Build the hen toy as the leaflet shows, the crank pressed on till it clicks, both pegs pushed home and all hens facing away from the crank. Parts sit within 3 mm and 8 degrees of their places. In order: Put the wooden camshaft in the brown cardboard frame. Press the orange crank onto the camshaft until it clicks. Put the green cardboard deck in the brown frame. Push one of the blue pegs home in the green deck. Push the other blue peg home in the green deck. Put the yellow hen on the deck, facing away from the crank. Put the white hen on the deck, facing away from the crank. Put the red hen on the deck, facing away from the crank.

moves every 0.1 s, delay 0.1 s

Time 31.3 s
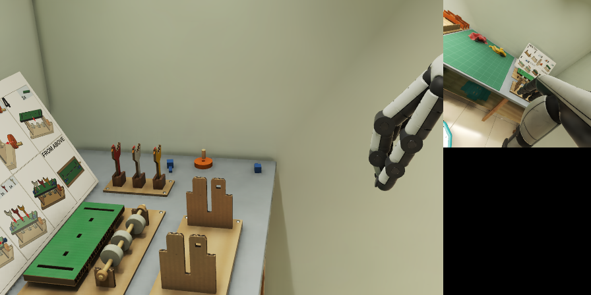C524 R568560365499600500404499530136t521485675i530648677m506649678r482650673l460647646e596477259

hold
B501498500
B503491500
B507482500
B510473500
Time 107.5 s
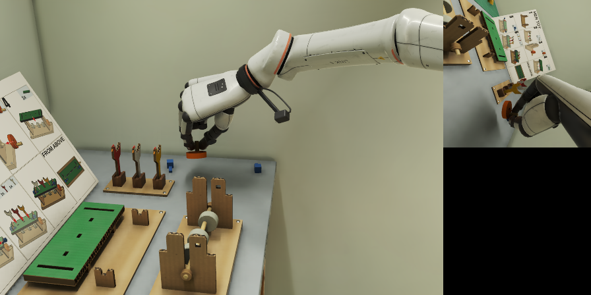C524 R486606498476587543404486475000t521553676i523578678m509564589r485561579l469559572e592534401

R505492484486501502500t503518494i503482493
R505493484486501502500
R505493484486501501500
R505493485486501501500
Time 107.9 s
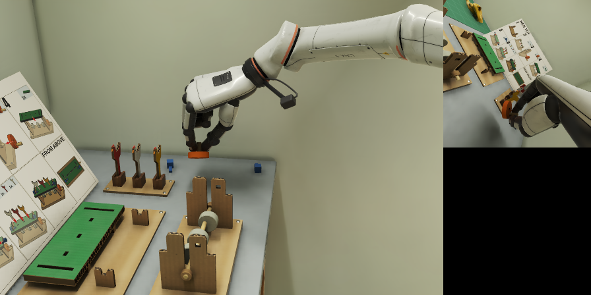C524 R488603490474593525404479481000t521553676i524578678m509564589r485561579l469559572e593534401

R505494485486501501500
R505495485486501501500
R505497485486501501500
R505498487486501502500
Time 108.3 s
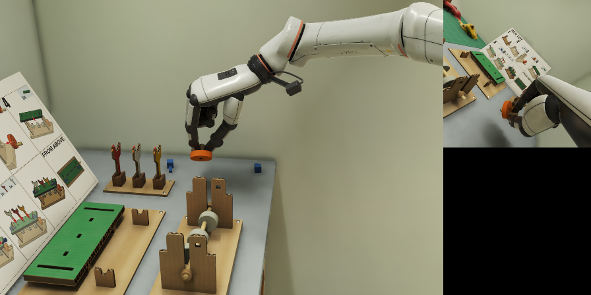C524 R490601482473596506404474487000t521553676i524578678m509564589r485561579l469559572e593534402

R505498488486501502500
R505499488486501501500
R505500488486501501500t503516495i502484494
R505500489486501501500t503518494i502482493
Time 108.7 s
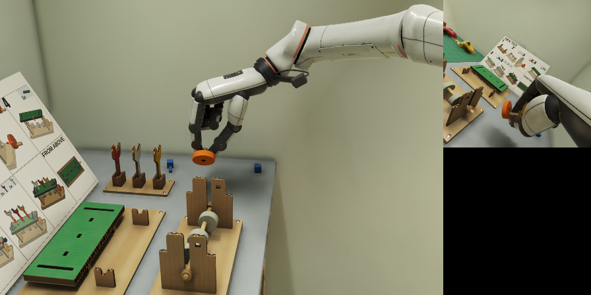C524 R492601476470595486405470495000t521553676i524578678m509564589r485561579l469559572e593535403

R505500491486501501500t503515495i502485495
R505501491486501502500t503513496i502487496
R505501491486501502500t503515495i502485495
R504501492486501501500t503513496i502487495
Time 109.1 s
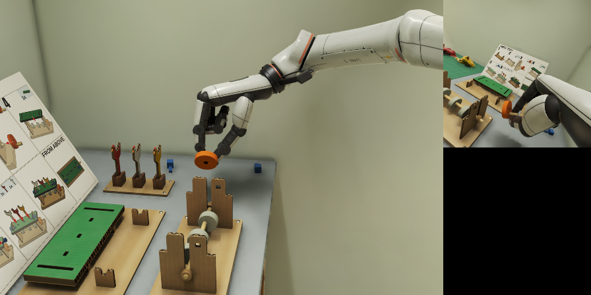C524 R494601471468589468406467503000t521553676i523578678m509564589r485561579l469559572e593535406

R504502491486500501500t503511497i502489496
R505502491486500501500t503510497i502491496
R506501491486501501500t502508498i501493498
R505502492487501501500
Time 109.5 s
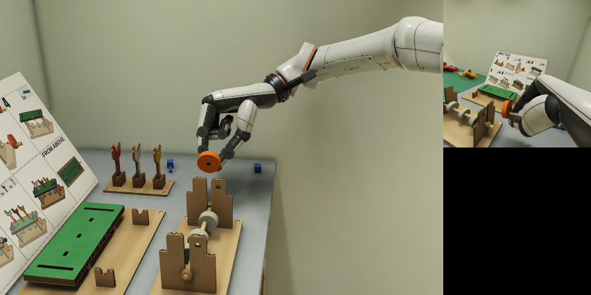C524 R495601466466580451406467511000t522553676i523578678m509564589r485561579l469559572e592536409

R504503492489501501500
R503502493491501501500i501491497
R503501495493500501500
R502501497495500501500
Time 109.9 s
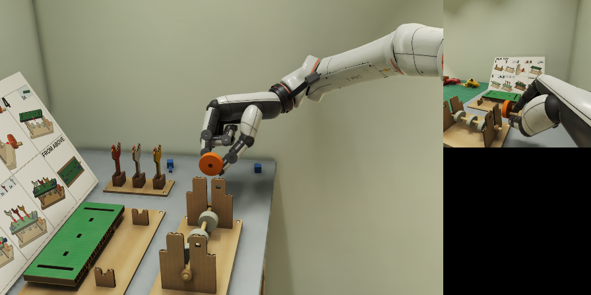C524 R497602462463571440407467518000t522552677i523579678m509564589r485561579l469559572e592537411

R501501498
R501500498499500500500
hold
hold
R500501500
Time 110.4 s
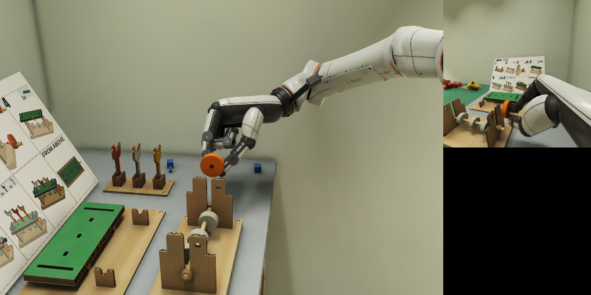C524 R497602462463568437407468519000t522552677i523578678m509564589r485561579l469559572e592537412

R500504500
R500507499
R500508499
R500510499
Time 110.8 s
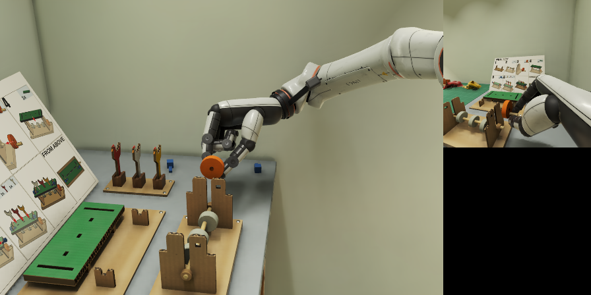C524 R497604462463568437407468519000t522552677i523578678m509564589r485561579l469559572e592538413

R500513498
R500514498
R500513499
R501512499500499500500
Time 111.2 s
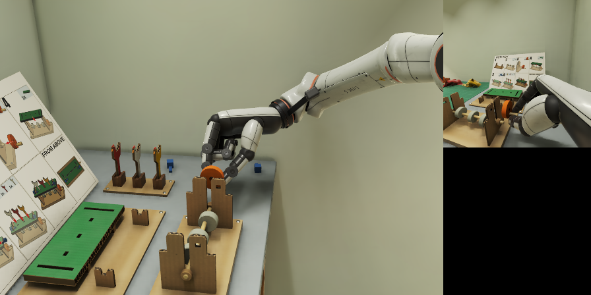C524 R497609461463568437407468519000t522552677i523578678m509564589r485561579l469559572e591538414

R501513499
R500513499
R500513499
R500512499
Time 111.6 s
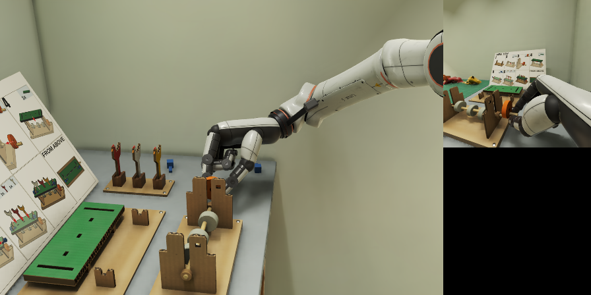C524 R497615461464568437407468518000t522552677i523578678m509564589r485561579l469559572e590540417

R500509499
R501507498
R501505497
R500502497
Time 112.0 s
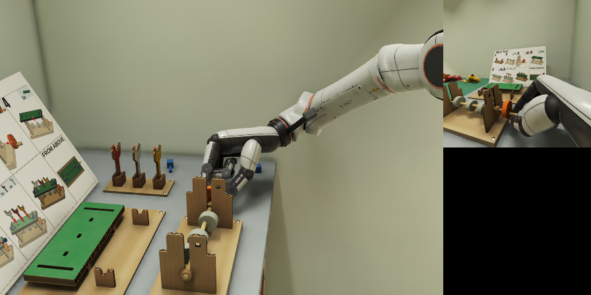C524 R497620461464568436407468518000t522552677i523578678m509564589r485561579l469559572e589540418

R500500497
hold
R500499498
hold
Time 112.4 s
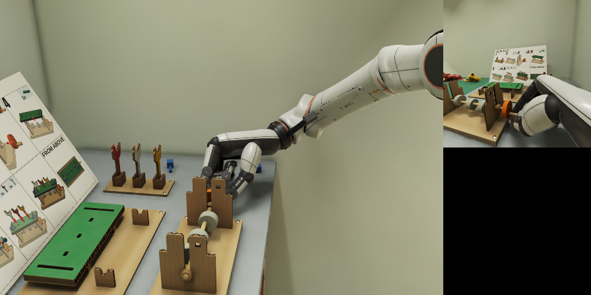C524 R497621460464568437407468518000t522552677i523578678m509564589r485561579l469559572e589540418

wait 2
R501499499
hold
R502499498
hold
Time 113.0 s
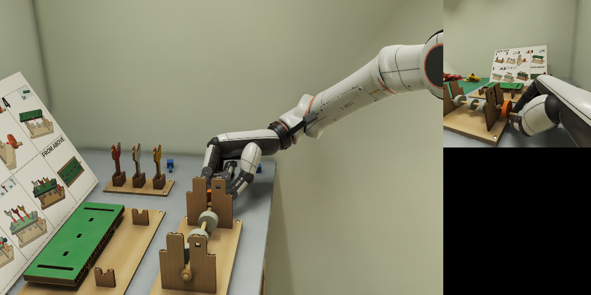C524 R497621459464568437407468518000t522552677i523578678m509564589r485561579l469559572e589540417

hold
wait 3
R501499499
R501499498
hold
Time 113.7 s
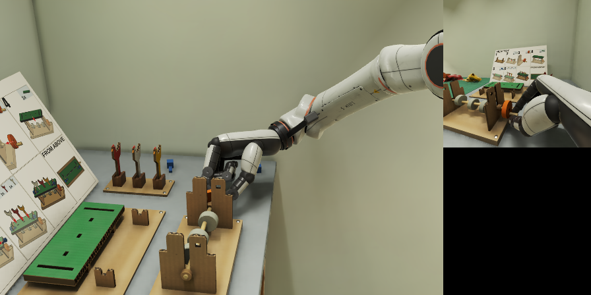C524 R497621459464568437407468518000t522552677i523578678m509564589r485561579l469559572e589540417

R500499498
R500499498
R500499497
hold
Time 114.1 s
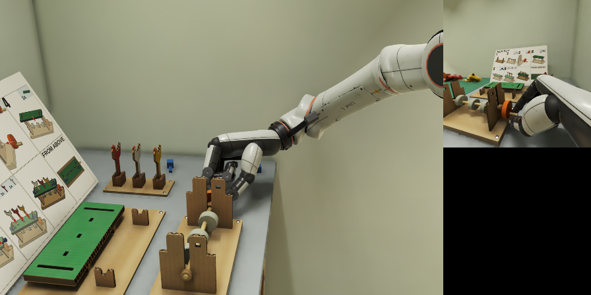C524 R497620458464568437407468518000t522552677i523578678m509564589r485561579l469559572e589540417

R500500498
hold
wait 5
R500499498
hold
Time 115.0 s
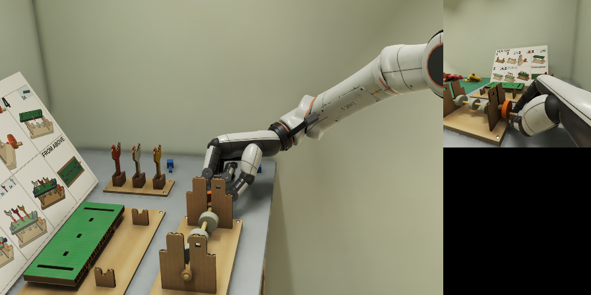C524 R497621458464568437407468518000t522552677i523578678m509564589r485561579l469559572e589540416

Rt500508497
R500500498
hold
R500499498
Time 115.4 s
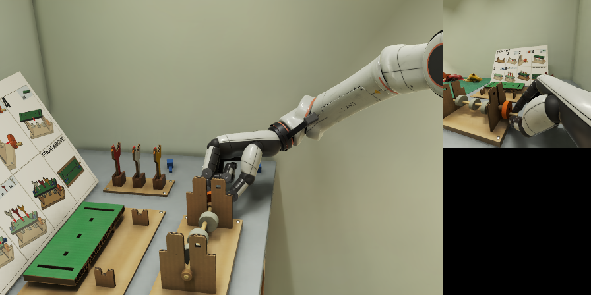C524 R497621457464568437407468518000t521552676i523578678m509564589r485561579l469559572e589539416

R501499498
R501499497
R500499498
hold
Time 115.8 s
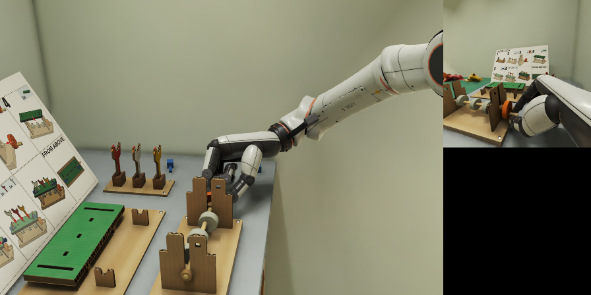C524 R497621457464568437407468518000t521552676i523578678m509564589r485561579l469559572e589539416

R500499499
hold
hold
hold
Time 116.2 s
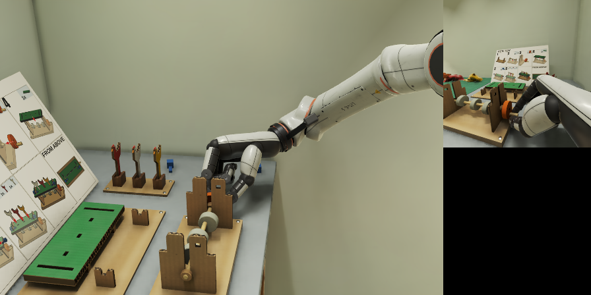C524 R496621456464568437407468518000t521552676i523578678m509564589r485561579l469559572e589539415

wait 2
R500500499
hold
R501499498t502509498
R501499498
R500499498
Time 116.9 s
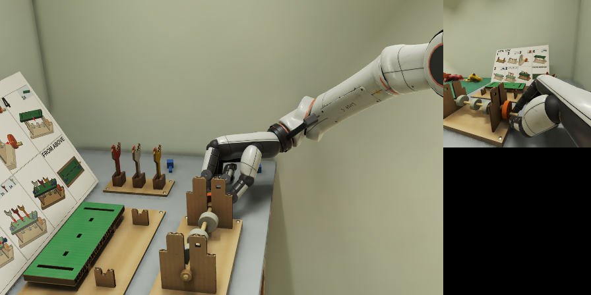C524 R496621456464568437407468518000t521552676i523578678m509564589r485561579l469559572e589539415

hold
R500499498
hold
R501500498
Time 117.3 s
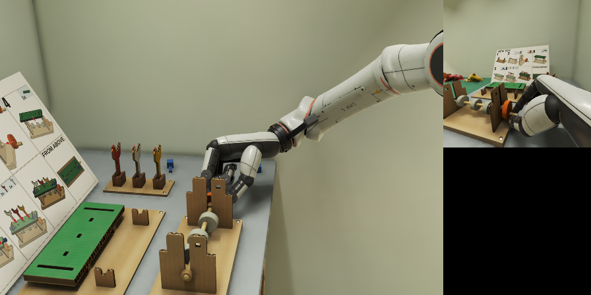C524 R496621456464568437407468518000t521552676i523578678m509564589r485561579l469559572e589539415

hold
R501499498
Rt502510497i501490497
Rt503512496i502488496r500501500
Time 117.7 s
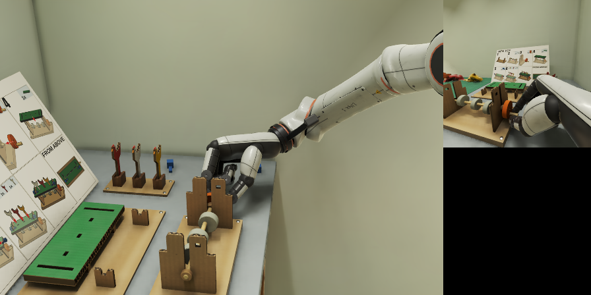C524 R496621456464568437407468518000t521552676i523578678m509564589r485561579l469559572e590539415

Rt503514495i502486495
Rt503515495i503484494
Rt503518494i503482493
R500499498
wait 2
R499499498
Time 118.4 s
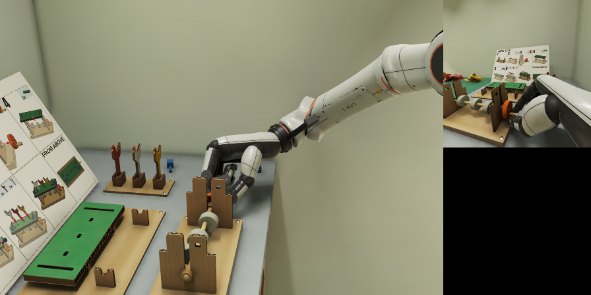C524 R496621456464568437407468518000t521553676i523578678m509564589r486561579l469559572e590539415

hold
R500499497
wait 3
R500499498
hold
R500500499
R501500499
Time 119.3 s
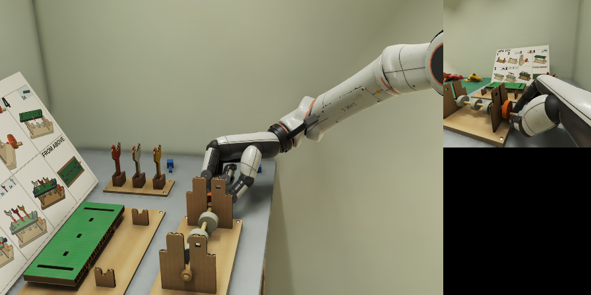C524 R496621456464568437407468518000t521553676i523578678m509564589r486561579l469559572e590539415

R501499500
R501499501
Rt503515495i502486495
R500500501t502510497i501491497
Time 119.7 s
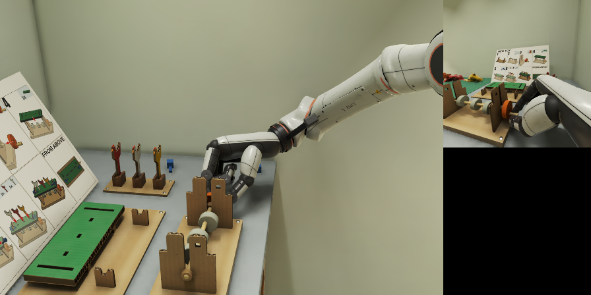C524 R496621456464568437407468518000t522553676i523578678m509564589r486561579l469559572e589539415

R501499501t502508498i501493498
R501499501
hold
hold
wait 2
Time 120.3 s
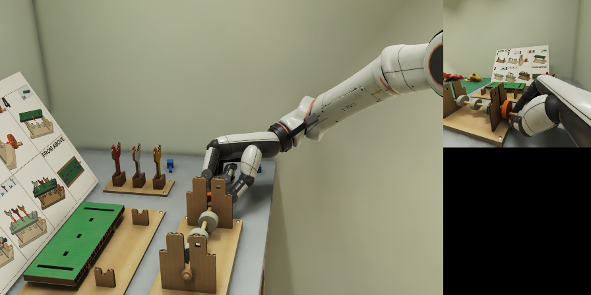C524 R496621457464568437407468518000t522552676i523579678m509564589r486561579l469559572e589539415

R501499501
hold
Rt501509497i501491497
Rt501511497i502489496
R501499501t501513496i502487495
Rt501515496i502486495
Rt502517494i503484494
R501499502t501518494i503482494
Ri503482493
hold
R500499499t501512496i502487495
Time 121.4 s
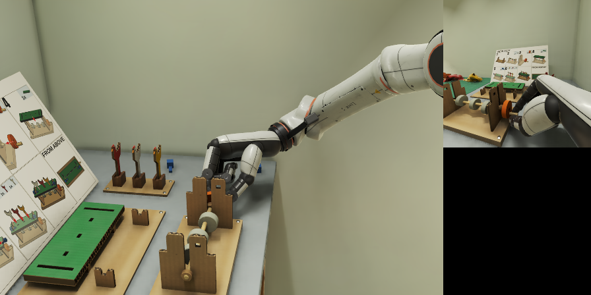C524 R497621457464568437407468518000t522553676i523578678m509564589r486561579l469559572e589539416

Rt501507498i501492498
hold
Ri501492497
hold
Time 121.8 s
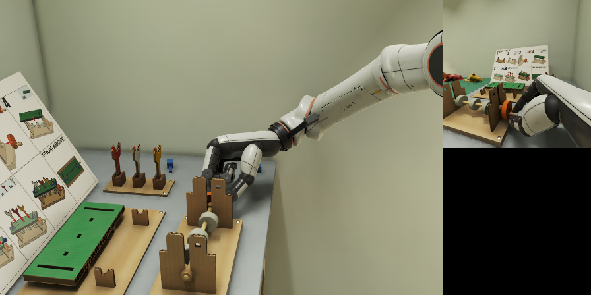C524 R496621457464568437407468518000t522553676i523579679m509564589r486561579l469559572e589539416

R501500500
R501500501
R500499501
R500499502
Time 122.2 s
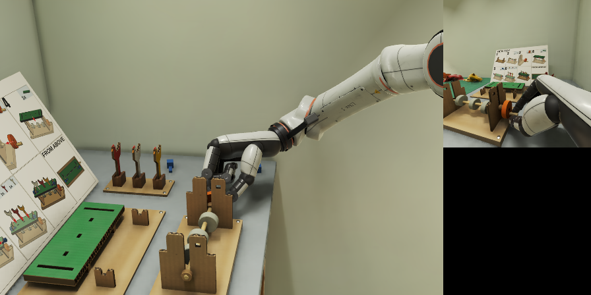C524 R497621458464568437407468518000t522553676i523578678m509564589r486561579l469559572e589539416

R501500502
R501500502
R501499502
hold
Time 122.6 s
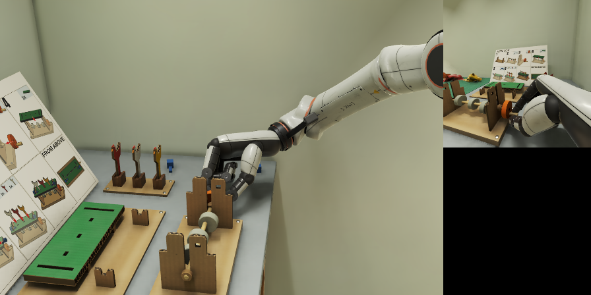C524 R497621459464568437407468518000t522553676i523578678m509564589r486561579l469559572e589540417

hold
R500499500
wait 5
R500499498
hold
R501499497
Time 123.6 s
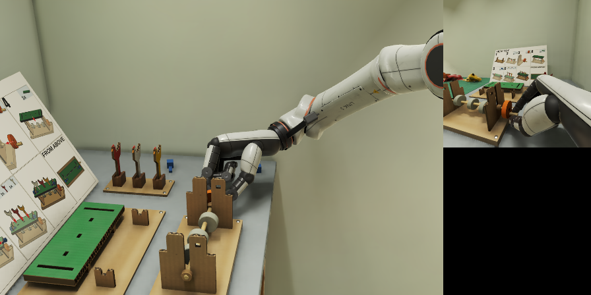C524 R497621459464568437407468518000t522553676i523578678m509564589r486561579l469559572e589540417

R501499497500501500500
R500500497
R500500497
R500500497
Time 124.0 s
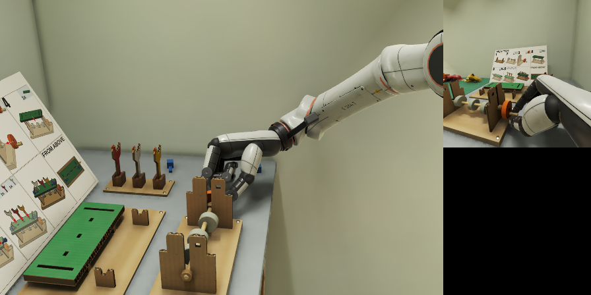C524 R497621458463568437407468519000t522553676i523578678m509564589r486561579l469559572e589539416

hold
R501500498
R501500499500501500500
R500499499
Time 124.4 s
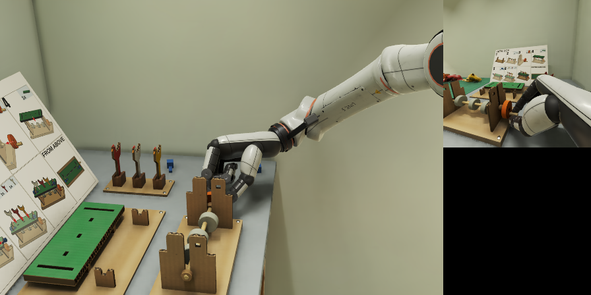C524 R496621457463568437407468519000t522553676i523578678m509564589r486561579l469559572e589539416

hold
hold
hold
hold
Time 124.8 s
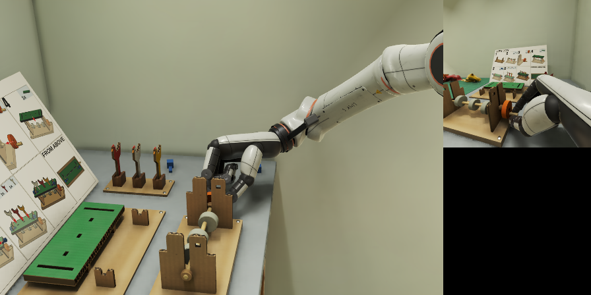C524 R496621457463568437407468520000t522553676i523578678m509564589r486561579l469559572e590539415

R500499499
R500499498
hold
R500499497
R500499497
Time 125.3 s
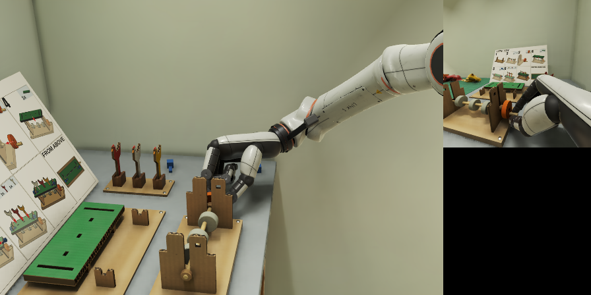C524 R496621457463568437407468520000t522553676i523578678m509564589r486561579l469559572e590539415

R500499497
R501500497
R501500497
R500499497
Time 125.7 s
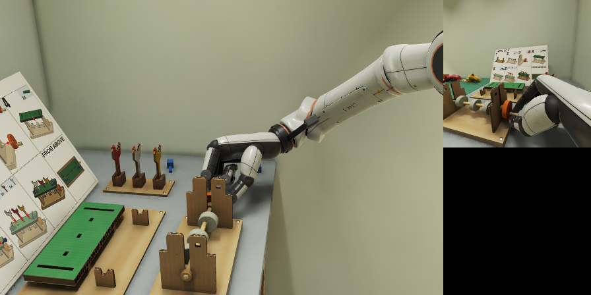C524 R496621456463568437407468520000t522553676i523578678m509564589r486561579l469559572e590539414

R500499497t501509497i501491497
R500499496t502511497i502489497
Rt502513496i502487496
Rt503514496i503485495
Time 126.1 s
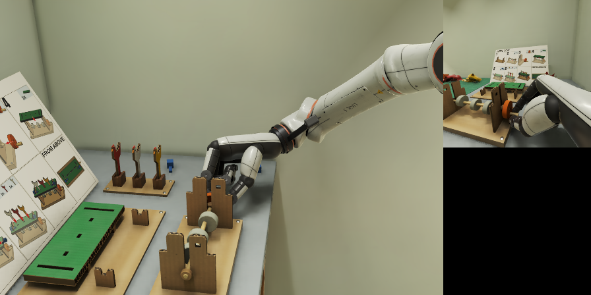C524 R496621455463568437408468520000t521553676i523579678m509564589r486561579l469559572e590538414

Rt503516495i503483494
Rt503517494i503481493
Rt504517494
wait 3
R500499496
R499499496
R499499495
hold
R499499495
R499499494
hold
R499499494
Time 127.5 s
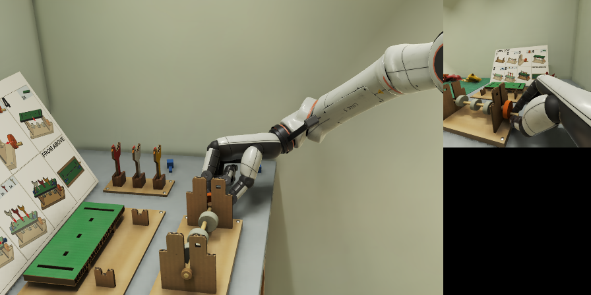C524 R496621455462568438408468520000t520553676i523578678m509564589r486561579l469559572e590538413

hold
R499499494
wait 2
Rt506517494i503482493
hold
R500499495
R500499496
R500499497
R500499497
R500499498
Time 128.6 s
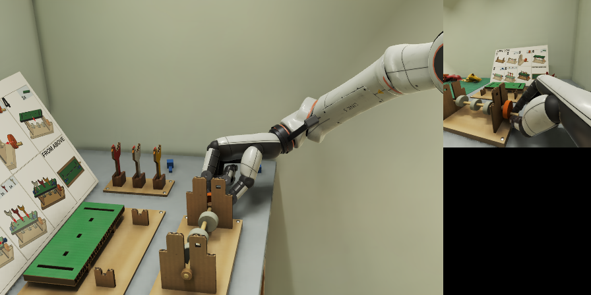C524 R496621455463568437408468520000t520553676i523578678m509564589r486561579l469559572e590538414

R500499499
R500499500
R500499500
R501499501
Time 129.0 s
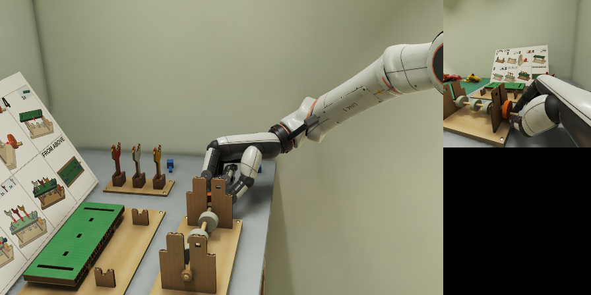C524 R496621456463568437407468520000t521553676i523578678m509564589r486561579l469559572e590538414

Rt504512497i502488496
R501500501t504507498i501493497
hold
hold
